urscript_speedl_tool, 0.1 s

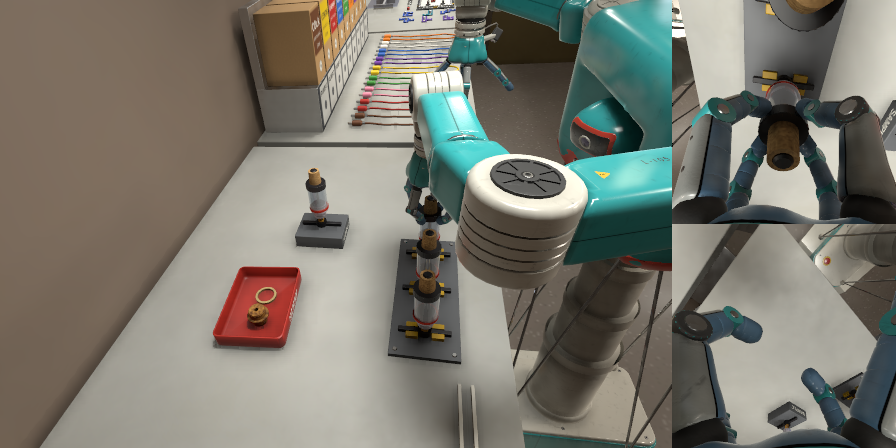R 251 374 895, 0 100 0, -20 0 -98, 48, tips 0 -31 111, 97 0 108, 0 31 111, -95 0 110. L 122 452 569, 1 100 0, -76 0 -65, 32, tips 0 22 121, 23 0 122, 0 -23 122, -23 0 122. Base. Camera 564, -6 63 78, 99 10 0

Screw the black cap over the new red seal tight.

speedl(in_tool([0.000, 0.000, 0.000, 0.00, 0.00, 0.00]), a=5) # right
rq_move(158) # right
set_thumb([0.000, 0.000, 0.000]) # right
set_index([0.000, 0.000, 0.000]) # right
set_middle([0.000, 0.000, 0.000]) # right
set_ring([0.000, 0.000, 0.000]) # right
speedl(in_tool([-0.004, -0.002, 0.001, 0.02, 0.01, 1.94]), a=5) # left
rq_move(221) # left
set_thumb([0.000, 0.000, 0.000]) # left
set_index([0.000, 0.000, 0.000]) # left
set_middle([0.000, 0.000, 0.000]) # left
set_ring([0.000, 0.000, 0.000]) # left
set_base([0.000, 0.000, 0.00])
